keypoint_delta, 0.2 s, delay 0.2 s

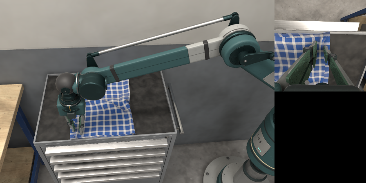R -249 988 645, -1 100 0, -99 -1 -10, 24. Camera 1014, 3 74 67, 100 -4 0

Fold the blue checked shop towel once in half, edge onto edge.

R510501501481499498519500502
